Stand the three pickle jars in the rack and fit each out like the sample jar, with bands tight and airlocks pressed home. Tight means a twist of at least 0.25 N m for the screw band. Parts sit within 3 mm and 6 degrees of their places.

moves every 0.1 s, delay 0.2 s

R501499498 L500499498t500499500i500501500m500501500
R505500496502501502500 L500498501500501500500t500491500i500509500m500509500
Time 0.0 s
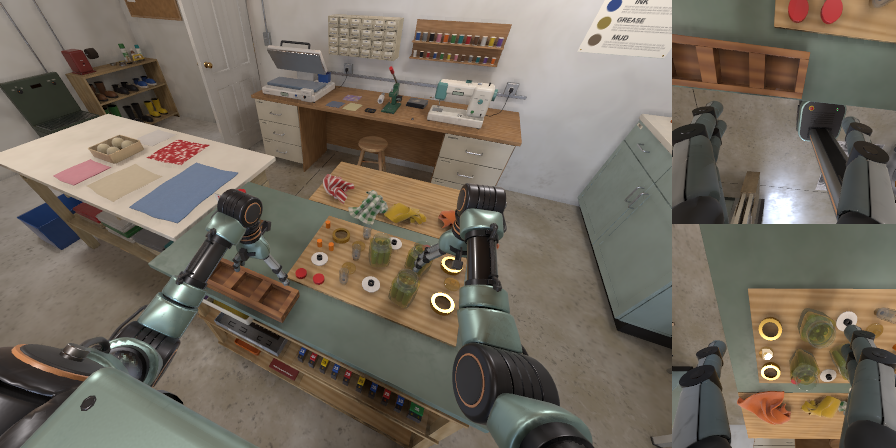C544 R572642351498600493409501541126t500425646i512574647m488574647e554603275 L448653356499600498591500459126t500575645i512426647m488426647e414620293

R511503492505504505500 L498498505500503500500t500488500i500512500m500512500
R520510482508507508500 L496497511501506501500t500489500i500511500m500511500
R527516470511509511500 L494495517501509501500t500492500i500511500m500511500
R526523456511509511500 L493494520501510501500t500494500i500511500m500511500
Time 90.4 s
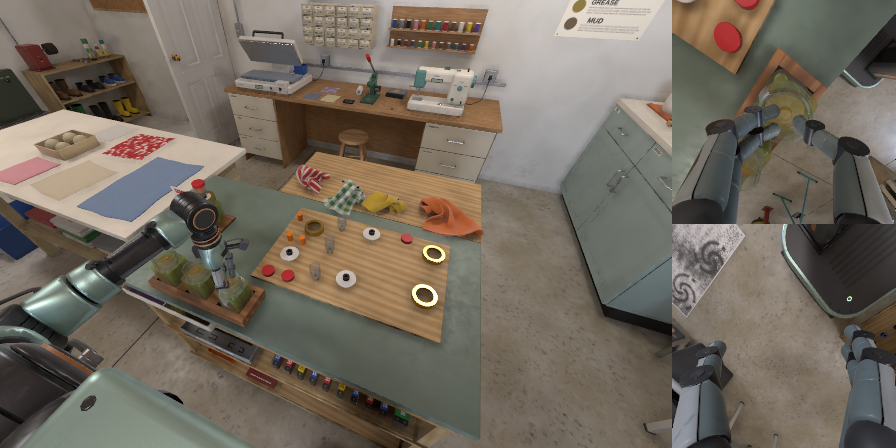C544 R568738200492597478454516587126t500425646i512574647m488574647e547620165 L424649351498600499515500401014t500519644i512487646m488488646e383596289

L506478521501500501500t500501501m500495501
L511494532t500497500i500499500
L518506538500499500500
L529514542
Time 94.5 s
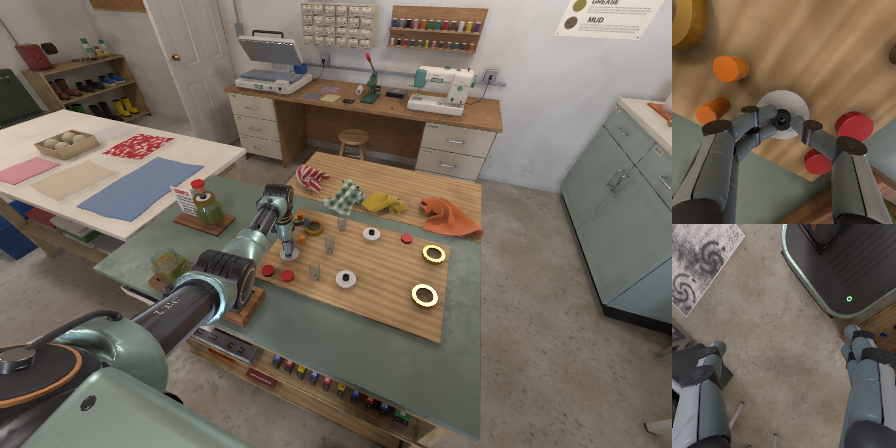C544 R568738199492597478454516587126t500425646i512574647m488574647e547620164 L456674396498600499515500401013t500515644i512485645m488485645e447603321

hold
L500498499
hold
hold
Lt500493498i500507498m500507498
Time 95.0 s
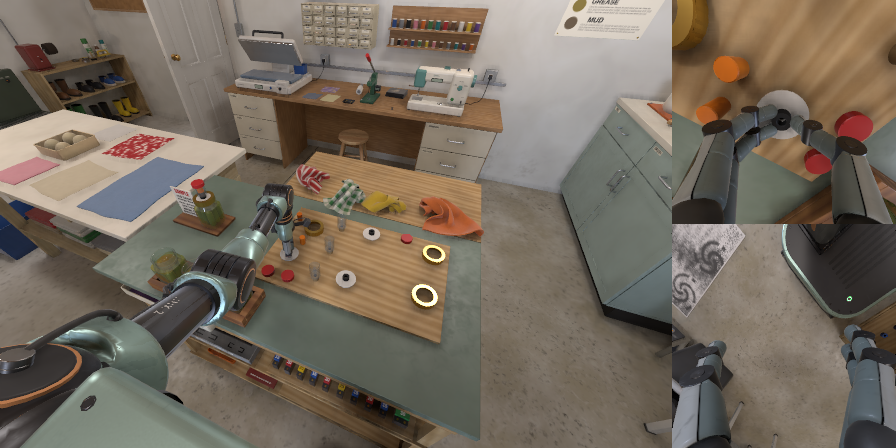C544 R568738199492597478454516587126t500425646i512574647m488574647e547620164 L456674396498600500515500401013t500515644i512485645m488486645e447603321

hold
L494491497t500492497
L486477495t500491497i500507498m500507498
L471469491t500490497
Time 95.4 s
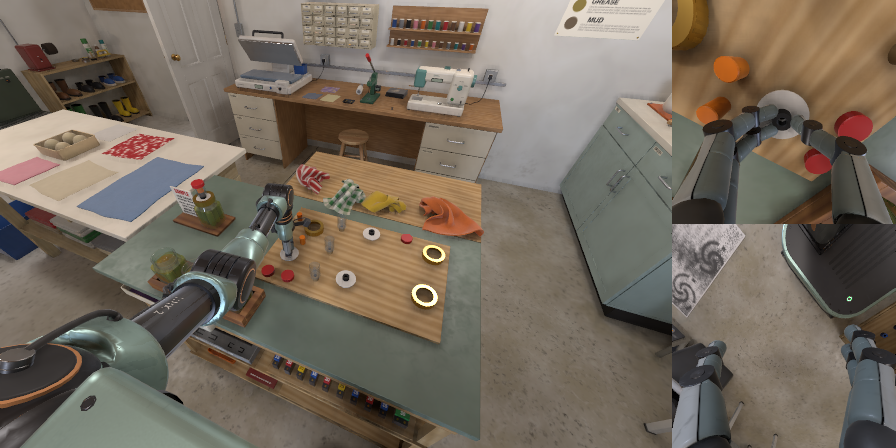C544 R568738199492597478454516587126t500425646i512574647m488574647e547620164 L456673396498600499515500401013t500516644i512485645m488486645e446604321

L453469486t500489496i500508497m500508497
L442472483i500509497m500510496
L438473482499500499500t500488495i500510497m500511496
L438473482
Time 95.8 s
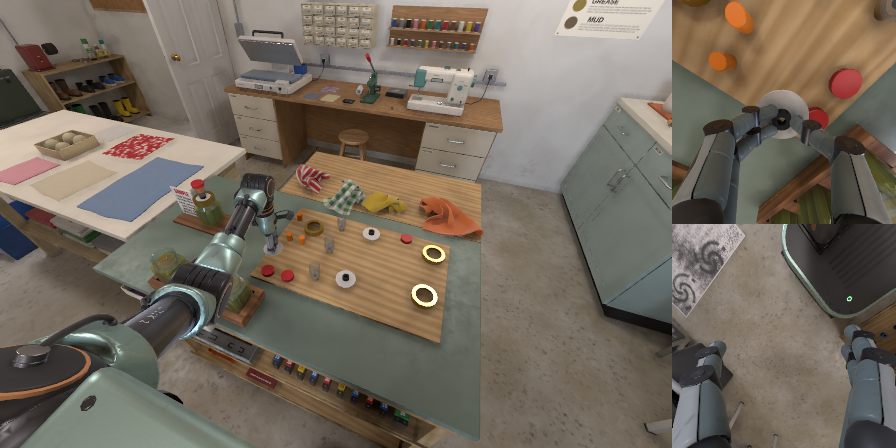C544 R568738199492597478454516587126t500425646i512574647m488574647e547620164 L441662392497600500515500401012t500515644i512485646m488486646e436608317

L440474483
L440473484
L437471483
L436473482
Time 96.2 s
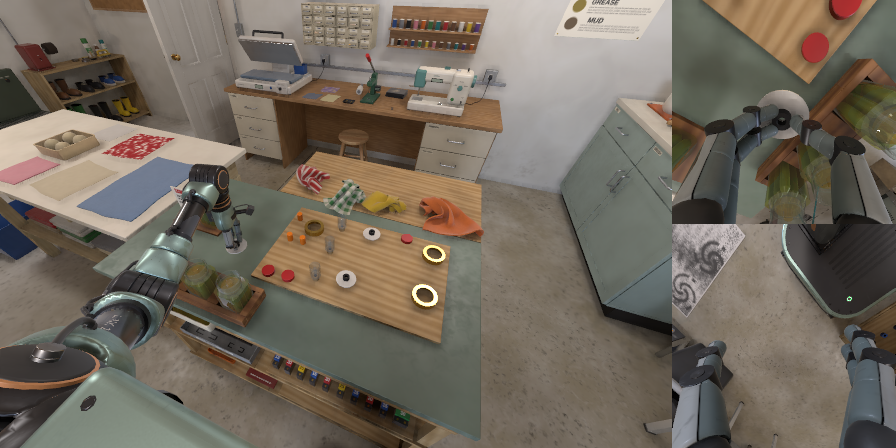C544 R568738199492597478454516587126t500425646i512574647m488574647e547620165 L413650385498600499515500401012t500515644i512486646m488486646e408603310

L437478482
L435484481
L435490480
L440495481
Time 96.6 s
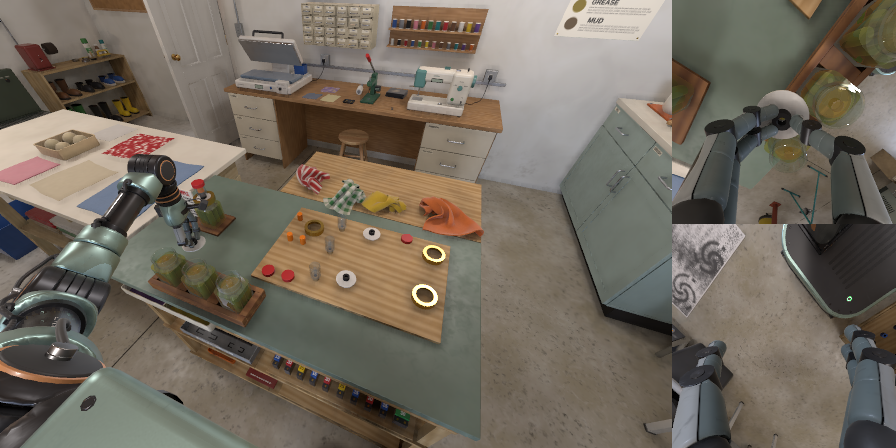C544 R568738199492597478454516587126t500425646i512574647m488574647e548620165 L385641378498600499515499401011t500515644i512486646m488486646e388590302

L450498484
L466499489
L486498495
L498499498
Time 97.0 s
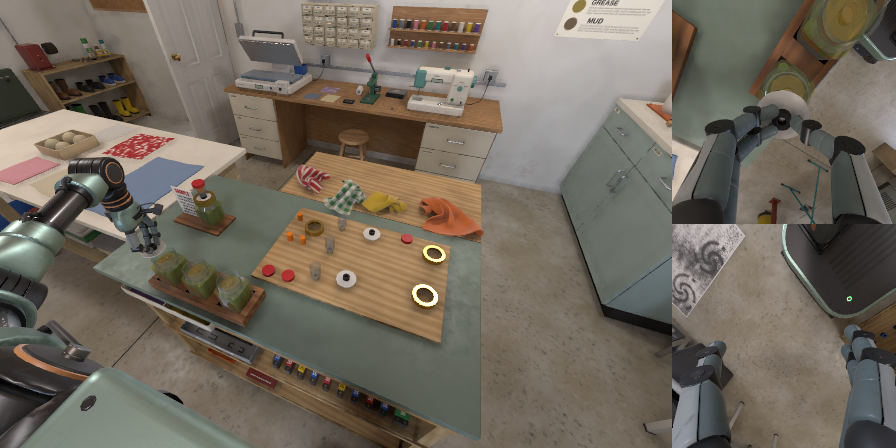C544 R568738200492597478454516587126t500425646i512574647m488574647e548620165 L364640373499600499515499401011t500515644i512486646m488486646e379579297

L501499499
hold
L508500499
L521501500
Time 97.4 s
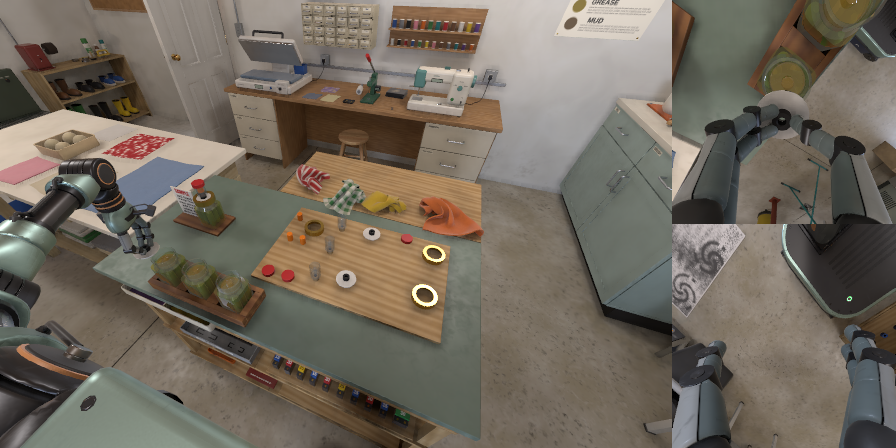C544 R568738199492597478454516587126t500425646i512574647m488574647e547620165 L362640372498600499515499401011t500515644i512486646m488486646e379579297

L525504500
L519508500501500501500
L510508500
hold
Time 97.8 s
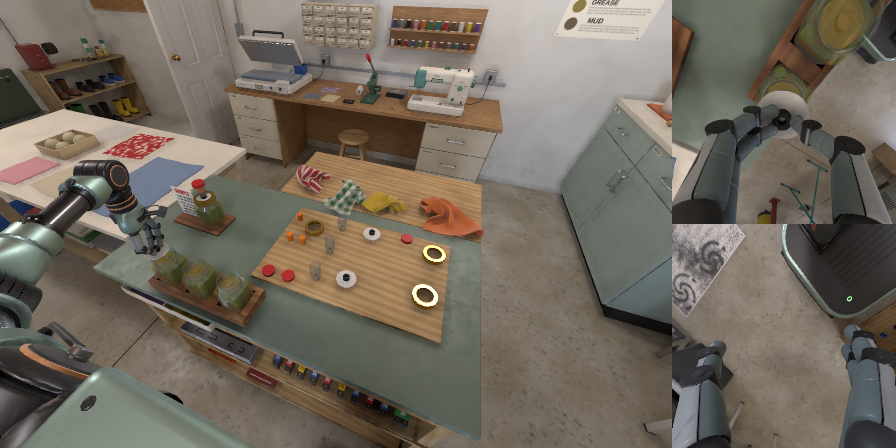C544 R568738199492597478454516587126t500425646i512574647m488574647e547620165 L370642372498600499515500401011t500515644i512486646m488486646e379581296

hold
hold
L501498499
hold
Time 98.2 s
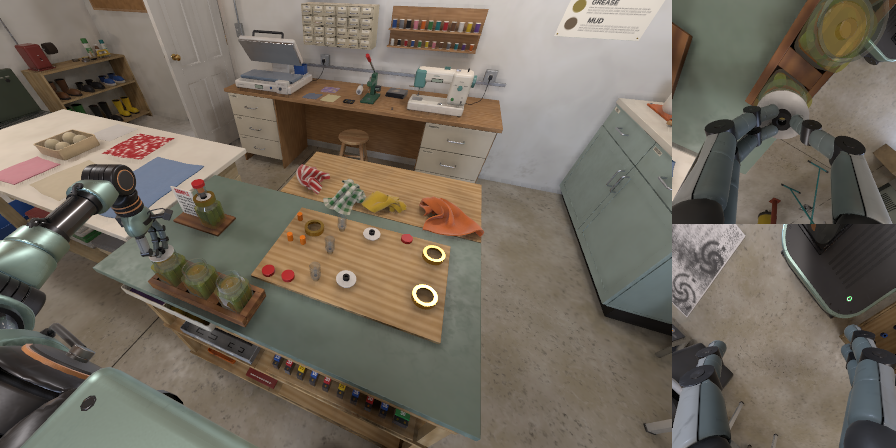C544 R568738199492597478454516587126t500425646i512574647m488574647e548620165 L371644373498600500515500401011t500515644i512486646m488486646e380582296

hold
L501499499
hold
L502499499
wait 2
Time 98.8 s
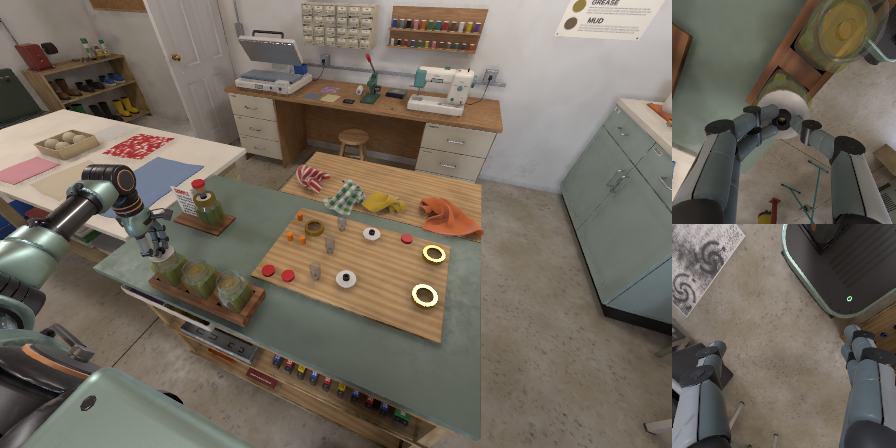C544 R568738199492597478454516587126t500425646i512574647m488574647e548620165 L371644373498600500515500401011t500515644i512486646m488486646e380582296

hold
L500500498
L499501498
L499502499
L500503499
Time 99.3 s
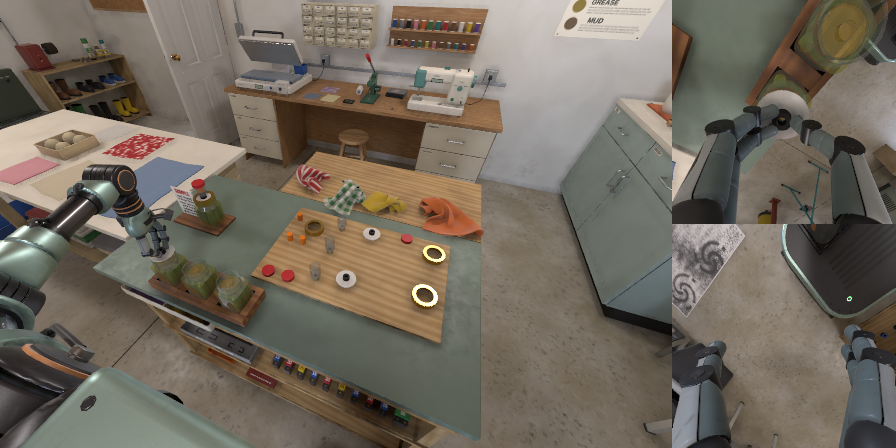C544 R568738199492597478454516587126t500425646i512574647m488574647e547620165 L371644372498600500515500401011t500515644i512486646m488486646e379582296

L501502499
L501501498
L501501499
L501501499t500489496m500512495
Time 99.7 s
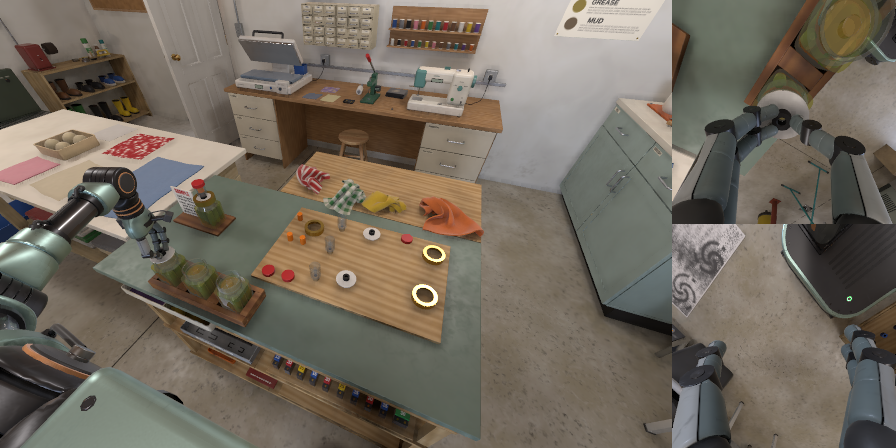C544 R568738199492597478454516587126t500425646i512574647m488574647e548620165 L371645372498600500515500401011t500515644i512486646m488486646e380583296

hold
L501499499
hold
hold
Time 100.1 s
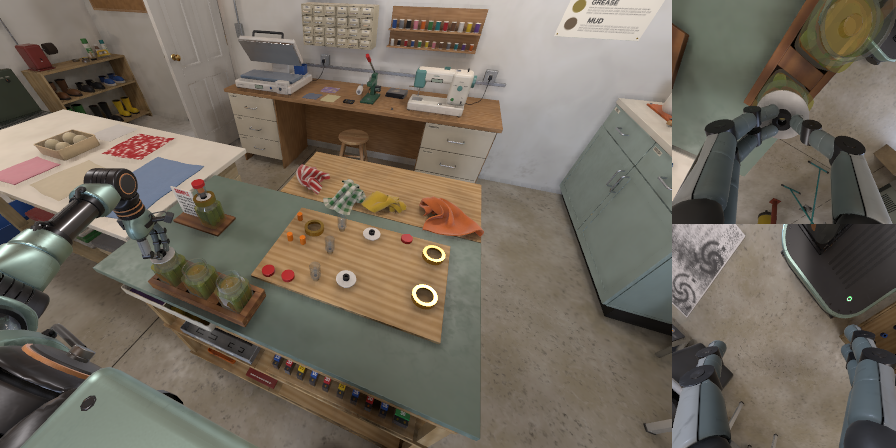C544 R568738200492597478454516587126t500425646i512574647m488574647e547620165 L371646373498600500515500401011t500515644i512486646m488486645e380583296

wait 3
Lt500492497i500505498m500507497
Lt500498500i500501500m500502500
Lt500501500i500499500m500499500
L501499499t500503500i500498500m500498500
Lt500504500i500497500m500497500
Lt500506500i500494500m500495500
Lt500509500i500491500m500492500
Lt500509500
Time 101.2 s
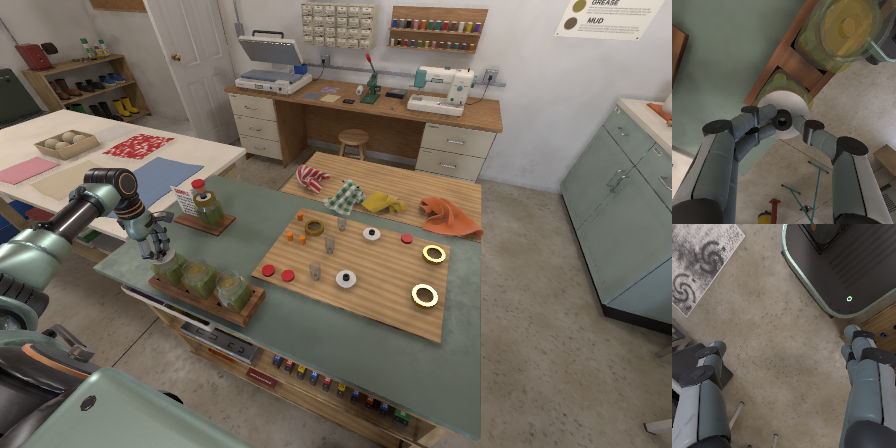C544 R568738199492597478454516587126t500425646i512574647m488574647e547620165 L371646373498600500515500401019t500519645i512483646m488482646e380583296

Lt500507501m500496501
Li500498501
L502495500
L505483502t500495499i500504500m500503500
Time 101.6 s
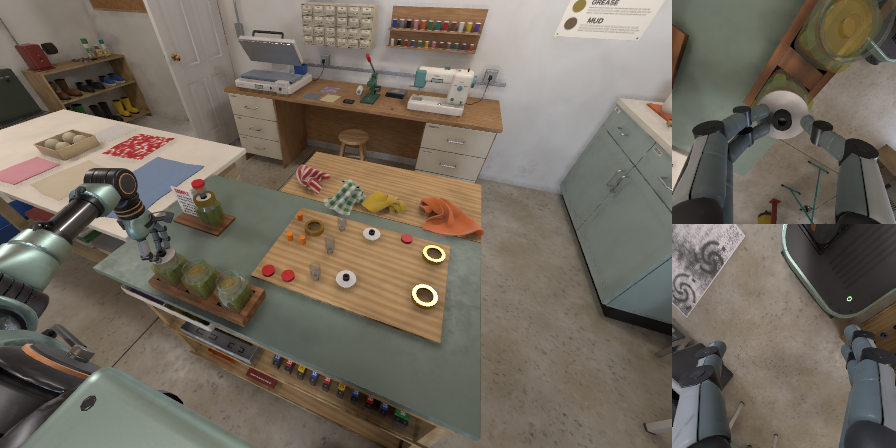C544 R568738200492597478454516587126t500425646i512574647m488574647e547620165 L371646373498600500515500401035t500528645i512476646m488477646e380583296

L512476507t500489497i500508498m500507498
L527484517500499500500t500498500i500499500m500499500
L539499526
L540517528
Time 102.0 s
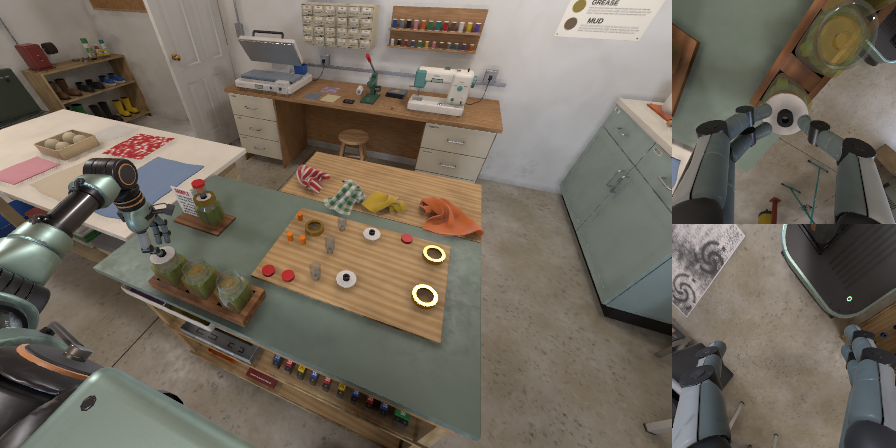C544 R568738200492597478454516587126t500425646i512574647m488574647e548620165 L377639376498600500516500401024t500522644i512480646m488480646e384585300

L536529525499500500500
L526531517
L518526511
L508513504
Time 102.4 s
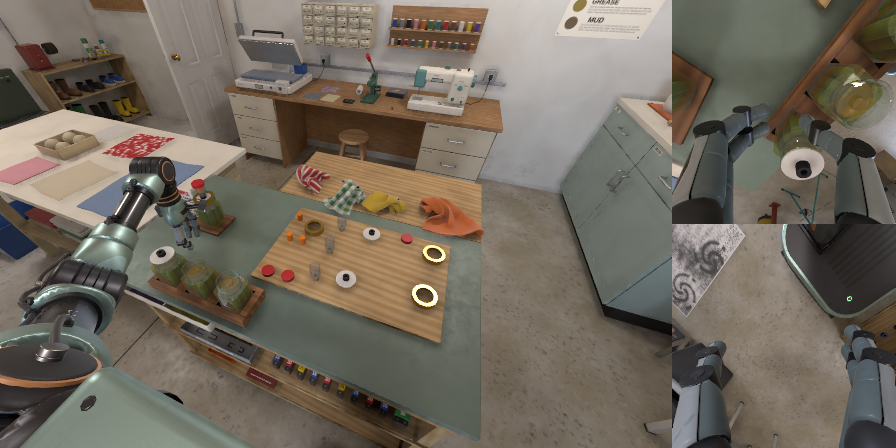C544 R568738199492597478454516587126t500425646i512574647m488574647e547620164 L391650386499600498516499401032t500525645i512476647m488476647e401596310

L503503500
hold
hold
B500499499
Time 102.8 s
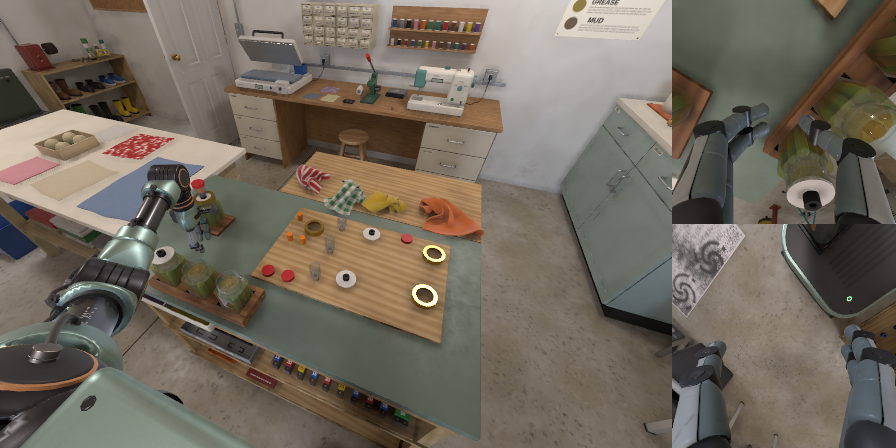C544 R568738199492597478454516587126t500425646i512574647m488574647e547620165 L393653388498600499516499401032t500526645i512475647m488476647e404597312

B499492494
B496480484
B494467473
B491456464
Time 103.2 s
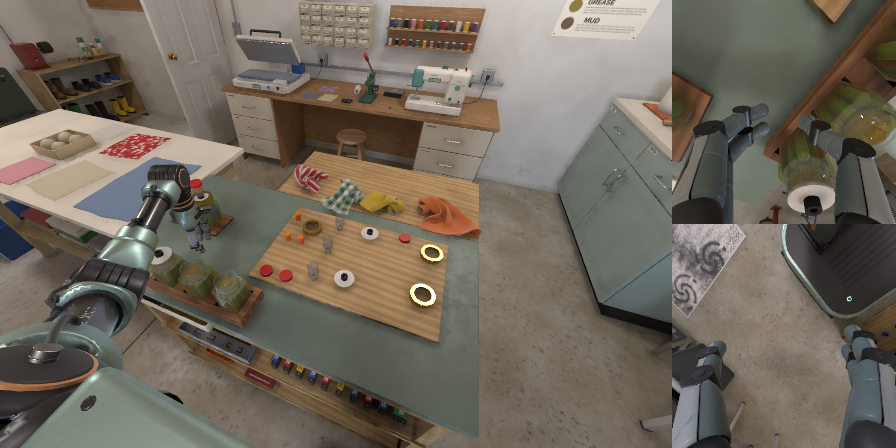C544 R569738198492597478454517587126t500425646i512574647m488574647e550620163 L394655387499600499516499401032t500526645i512475647m488476647e406597310

B489446456
B487440451
B487437448
B487437447
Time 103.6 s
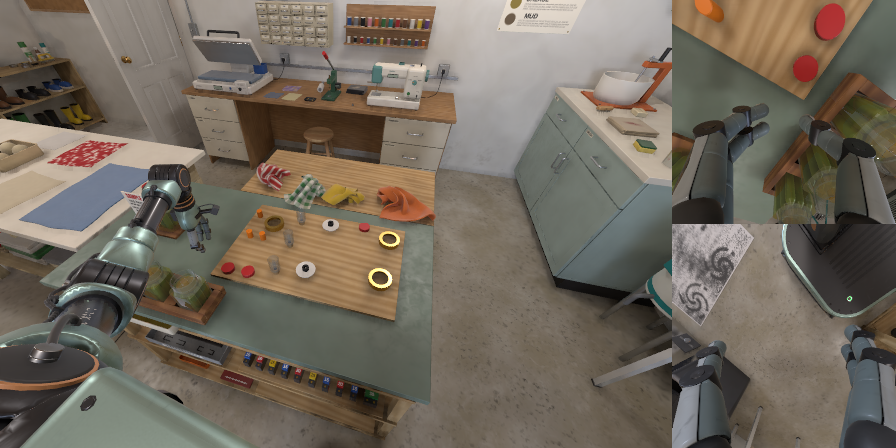C544 R568738199492597478454516587126t500425646i512574647m488574647e547620164 L394653387498600499516499401032t500526645i512475647m488476647e403598311

B487441450
B488446455
B491455462
B493465470
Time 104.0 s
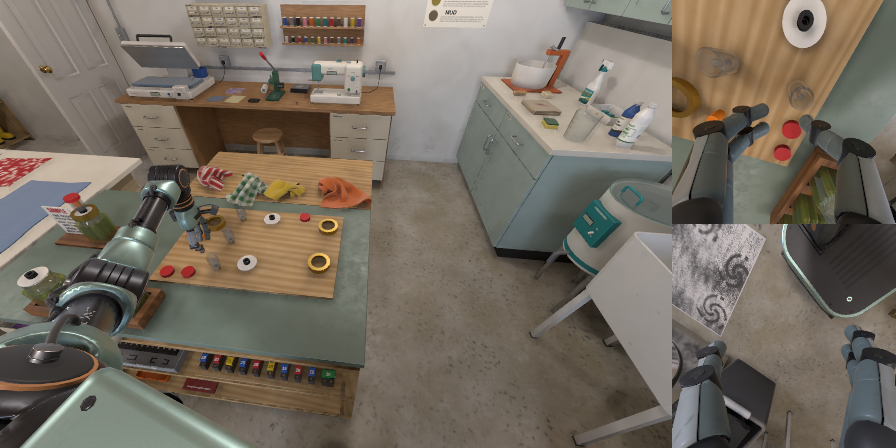C544 R567738199492597478454516587126t500425646i512574647m488574647e545620167 L393653388498600499516499401032t500526645i512475647m488476647e399597312

B496479482
B498491492
hold
hold
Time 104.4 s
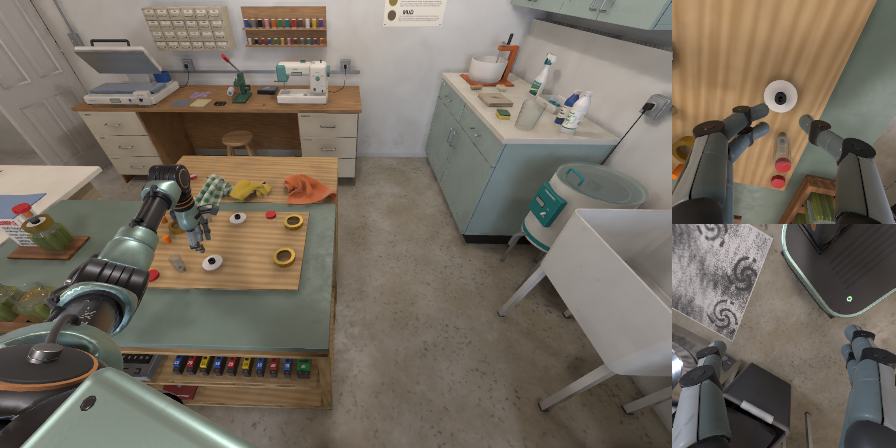C543 R567739200491597478454515587126t500425646i512574647m488574647e545620166 L392652388497600499516500401032t500526645i512475647m488476647e401598313

hold
hold
hold
hold
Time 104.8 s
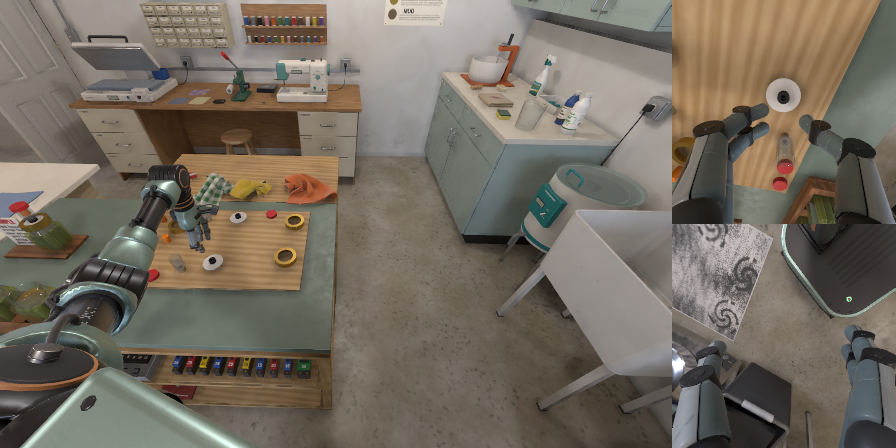C544 R568738199492597478454516587126t500425646i512574647m488574647e548620164 L394654388498600499516499401032t500526645i512475647m488476647e405597311

hold
hold
hold
hold
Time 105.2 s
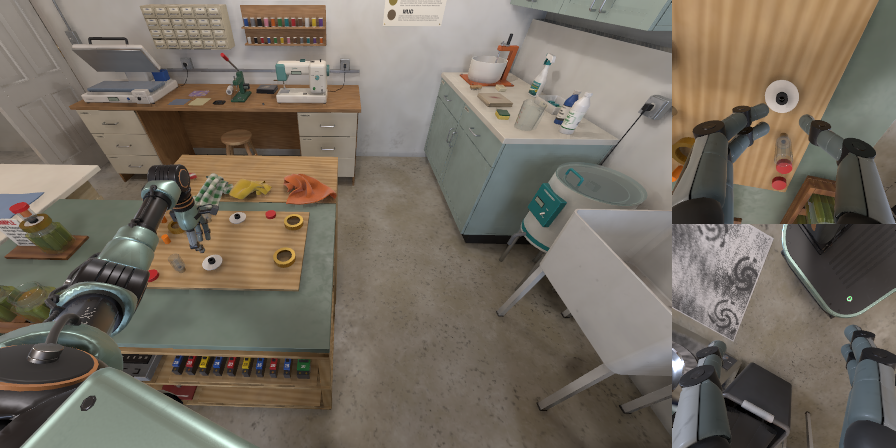C544 R568738199492597478454516587126t500425646i512574647m488574647e547620165 L393653388498600499516499401032t500526645i512475647m488476647e404597312

L500515498
L500532497
L500540498
L499537500
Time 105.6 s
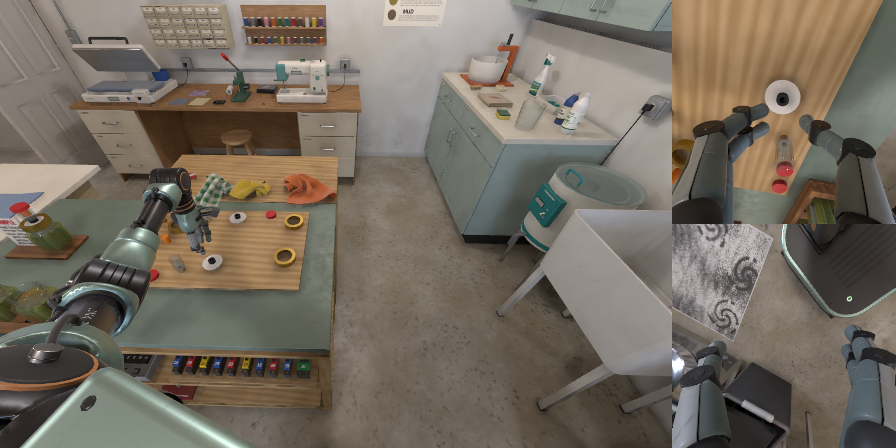C544 R568738200492597478454516587126t500425646i512574647m488574647e547620165 L393660388498600499516499401032t500526645i512475647m488476647e405599312

L500528500
L500520499
L500509499
hold
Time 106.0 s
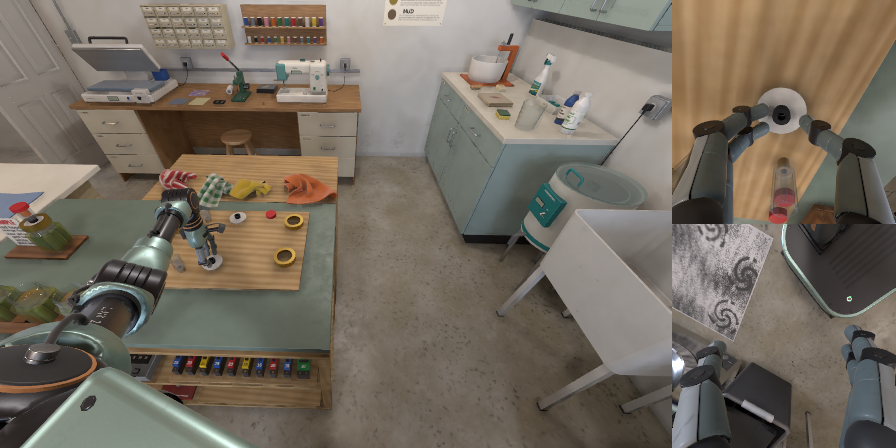C544 R568738199492597478454516587126t500425646i512574647m488574647e547620164 L393673388498600499516499401032t500526645i512475647m488476647e410600314

Lm500499500
hold
hold
hold
hold
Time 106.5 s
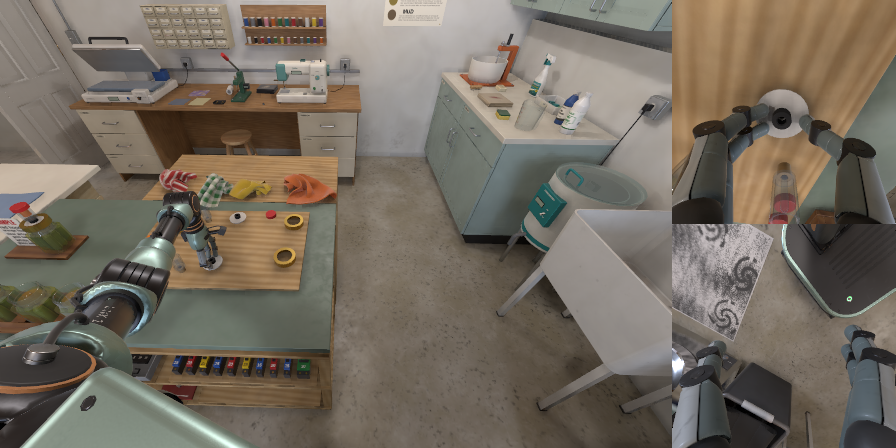C544 R568738199492597478454516587126t500425646i512574647m488574647e547620165 L393674388498600499516499401033t500526645i512476646m488476646e411600314

L500500499
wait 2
L500499499t500496500i500504500m500504500
Lt500488500i500512500m500511500
Lm500512500
Lt500499500i500501500m500501500
Lt500495497i500504498m500503498
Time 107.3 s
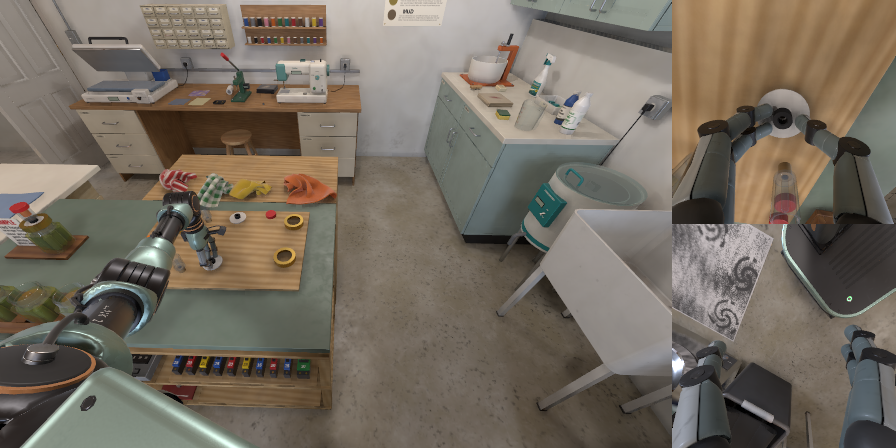C544 R568738199492597478454516587126t500425646i512574647m488574647e547620165 L393674388498600499516499401016t500517646i512484647m488484647e411600314

Lt500489495i500508497m500507497
Lt500490497i500507498m500507498
Lt500494498i500505498m500504499
Lt500493498i500507498m500505499
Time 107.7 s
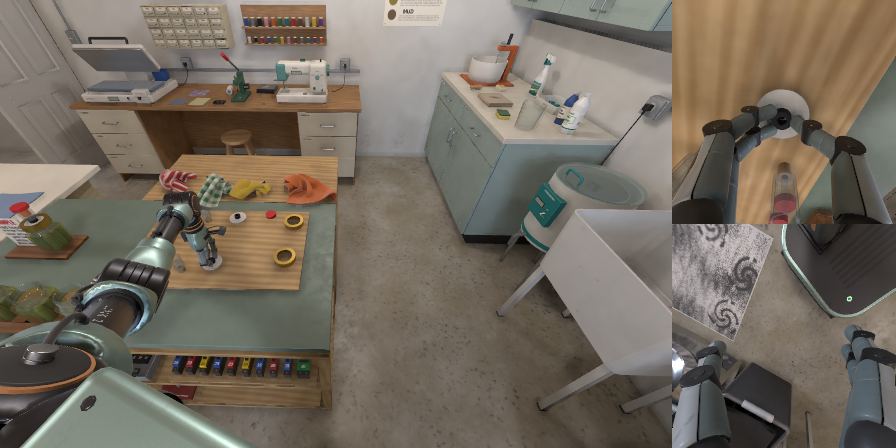C544 R568738199492597478454516587126t500425646i512574647m488574647e547620165 L393674388498600499516499401013t500515644i512484646m488486645e411600314

Lt500493497m500505498
Lt500491497i500508498m500506498
L500496499m500507498
L498483498501501500500t500490496i500509497
L493466496t500490496i500510497
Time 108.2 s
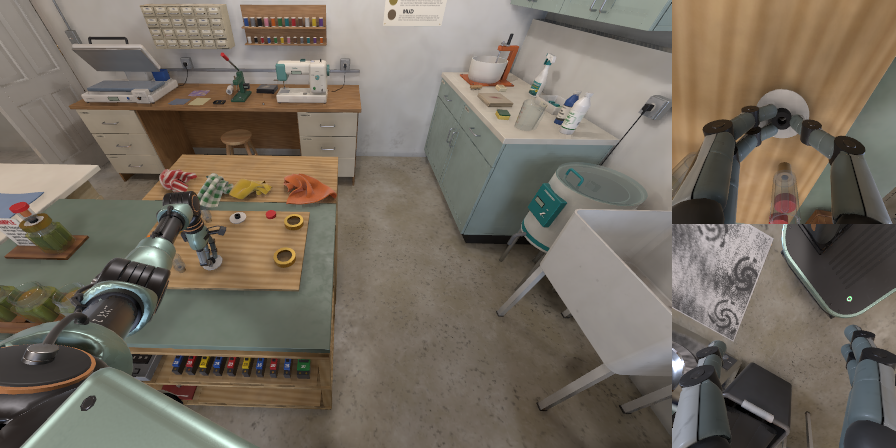C544 R568738199492597478454516587126t500425646i512574647m488574647e547620165 L393674388498600499516499401012t500515645i512485646m488486646e411600314

L485453492500501500500t500489496
L476448488500502500500t500488495i500511496m500508497
L465455484500503500500t500487494i500512495m500509496
L456467480
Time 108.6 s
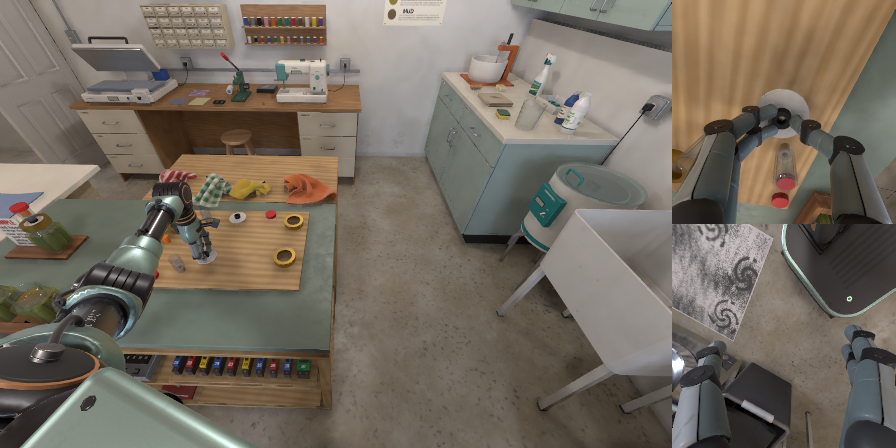C544 R568738199492597478454516587126t500425646i512574647m488574647e547620164 L388660386498600500515500401012t500515645i512485646m488486646e400597309

L449476477500502500500t500487495
L445480475500503500500m500509497
L445482476500503499500
L447482478
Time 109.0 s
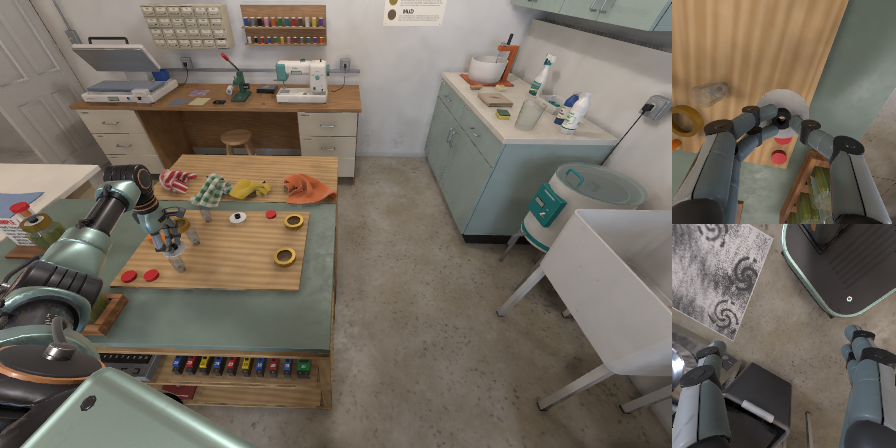C544 R568738199492597478454516587126t500425646i512574647m488574647e547620165 L368647378497600500511500401011t500514645i512485646m488487645e385586302

L454485481500502500500
L465489485
L481494491
hold
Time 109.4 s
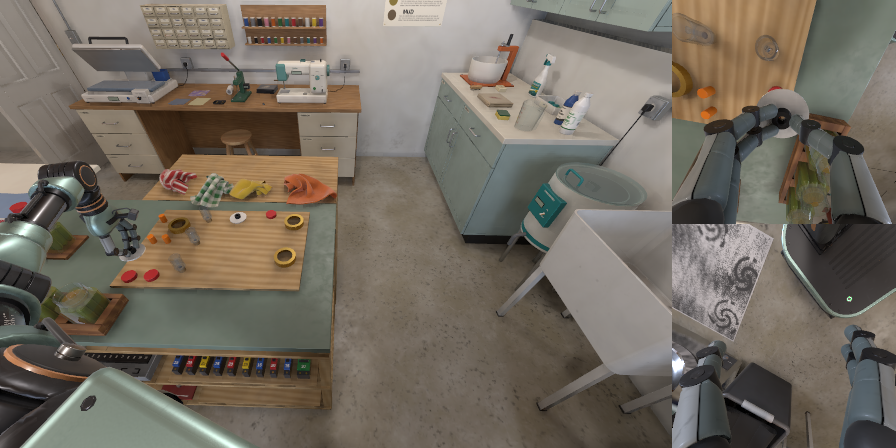C544 R568738200492597478454516587126t500425646i512574647m488574647e548620165 L349641371499600500508500400011t500514645i512485646m488487646e381579299

hold
hold
hold
hold
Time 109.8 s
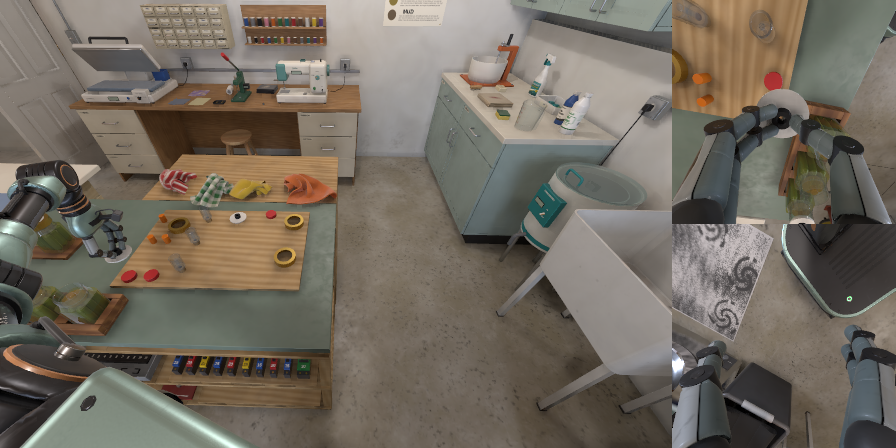C544 R568738199492597478454516587126t500425646i512574647m488574647e548620165 L344640369498600500507500400011t500514645i512485646m488487646e380577299

hold
L502499499
hold
hold
hold
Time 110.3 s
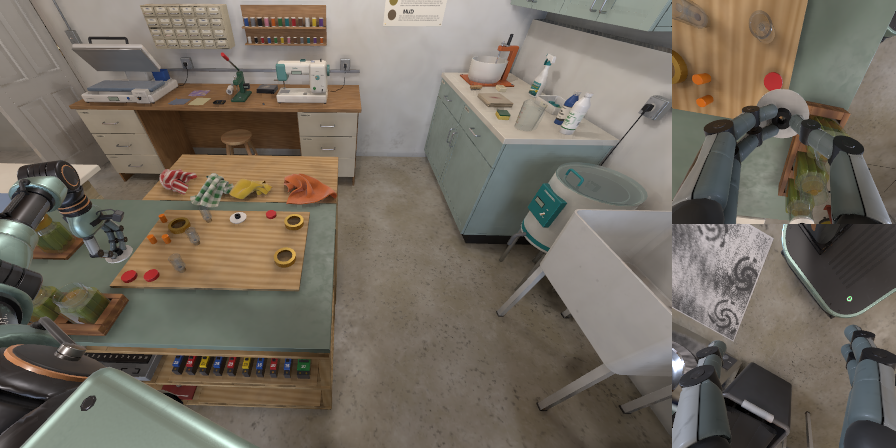C544 R568738199492597478454516587126t500425646i512574647m488574647e548620165 L344640369498600500507500400011t500514645i512485646m488487646e380577299

B499504503
B495515512
B490530524
B485543534
B482551539
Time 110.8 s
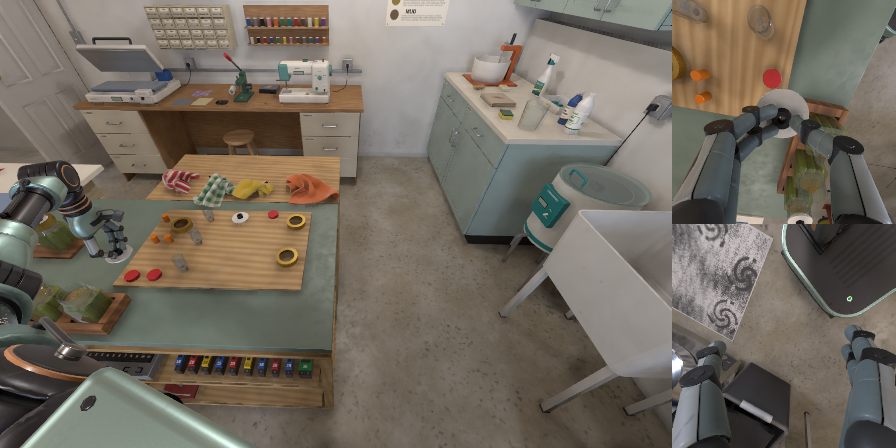C544 R566739199491597478454516587126t500425646i512574647m488574647e543620165 L343639369497600500507500400011t500514645i512485646m488487646e374577298

L493503499 B482551539
B484545535
B489533526
B495516513
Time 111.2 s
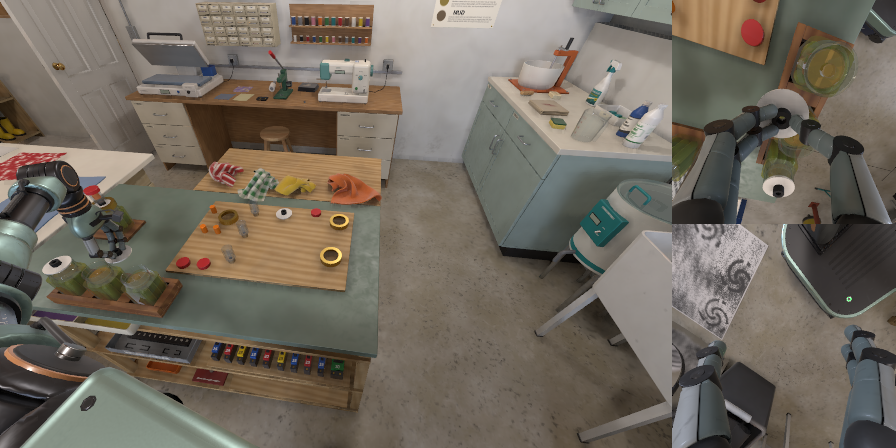C544 R569738199492597478454516587126t500425646i512574647m488574647e548620165 L345641369499600500507500400011t500514645i512485646m488487646e378577297

hold
hold
hold
hold
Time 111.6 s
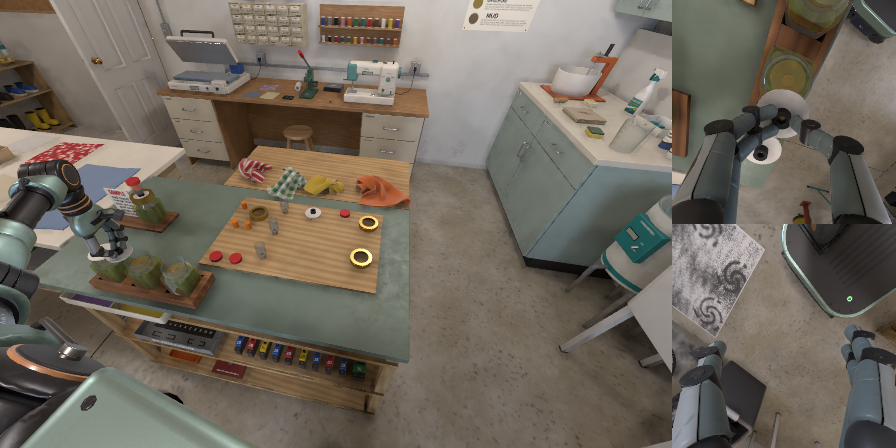C544 R570738199492597478454516587126t500425646i512574647m488574647e550620165 L346640369499600500507500400011t500514645i512485646m488487646e381577299

hold
hold
hold
hold
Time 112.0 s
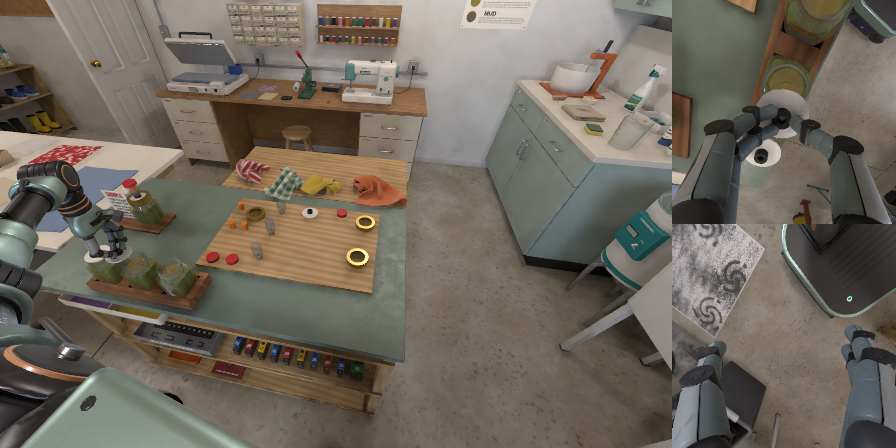C544 R568738199492597478454516587126t500425646i512574647m488574647e548620165 L344640369498600500507500400011t500514645i512485646m488487646e380577299

hold
hold
L511501499
L521504498
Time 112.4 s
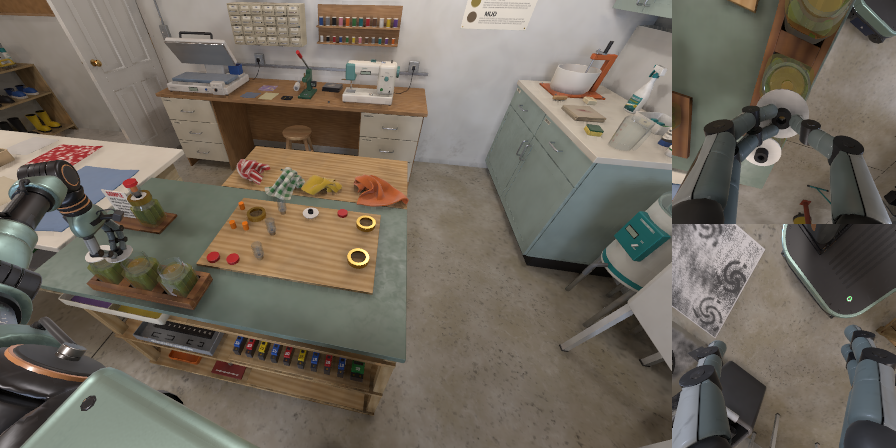C544 R568738199492597478454516587126t500425646i512574647m488574647e547620165 L344640369498600500507500400011t500514645i512485646m488487646e379577299

L520506498
L511507499500500500500
L505505499
L502502499
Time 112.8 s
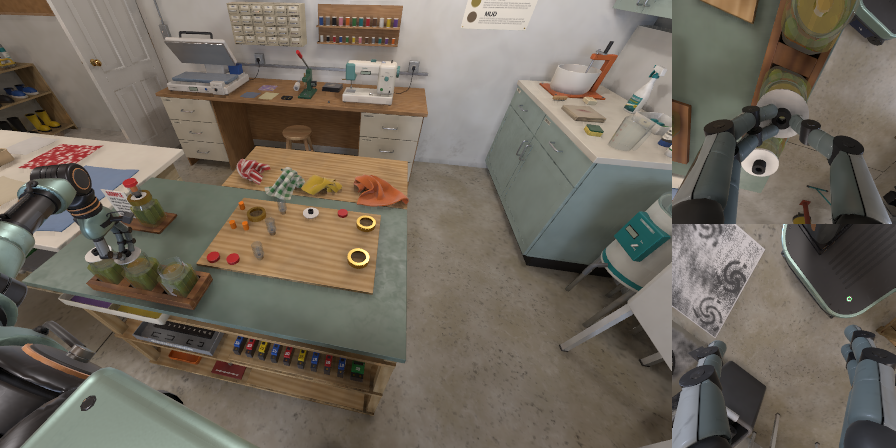C544 R568738199492597478454516587126t500425646i512574647m488574647e548620165 L350642369498600500507500400011t500514645i512485646m488487646e378576296

hold
hold
L501498499
hold
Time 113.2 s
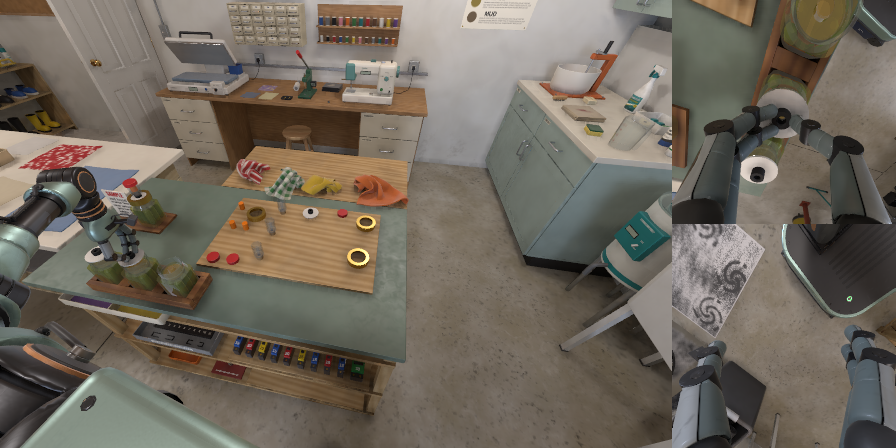C544 R568738199492597478454516587126t500425646i512574647m488574647e548620165 L351644369498600500507500400011t500514645i512485646m488487646e378577296

L501499499
L501501499
L501502499
L501502499
L501502499
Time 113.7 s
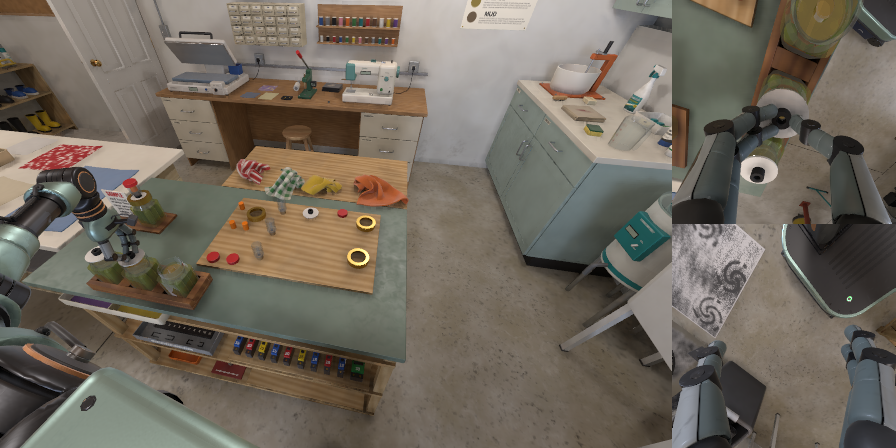C544 R568738199492597478454516587126t500425646i512574647m488574647e548620165 L351644369498600500507500400011t500514645i512485646m488487646e378578296

L501502499
L501502499
L501502499
hold
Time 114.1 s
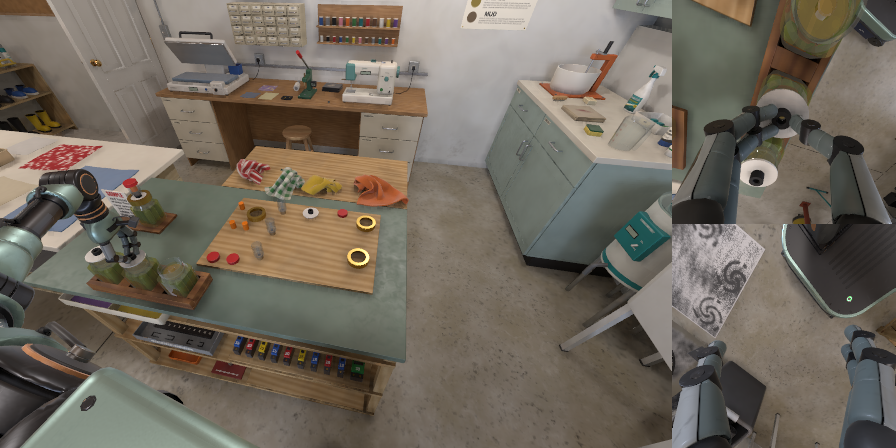C544 R568738199492597478454516587126t500425646i512574647m488574647e548620165 L351645369498600500507500400011t500514645i512485646m488487646e378579296

L501499499
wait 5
Lt500489495i500510496m500508497
Lt500495499i500504499m500503499
Lt500501500i500499500m500499500
Lt500502500i500498500m500498500
Lt500503500i500497500m500497500
Lt500504500i500496500m500496500
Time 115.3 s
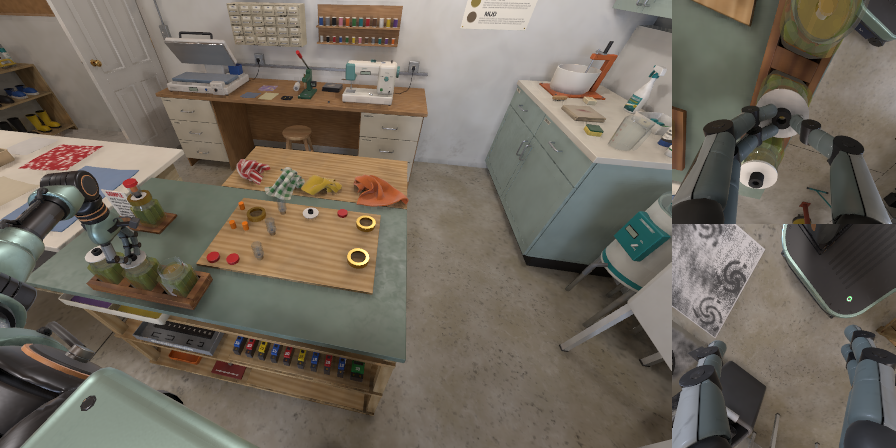C544 R568738200492597478454516587126t500425646i512574647m488574647e548620165 L351646369498600500507500400014t500516645i512483646m488486646e378579296

Lt500509500i500492500m500491500
Lt500510500i500491500
Lt500509500i500492500
L500499499t500506500i500494500
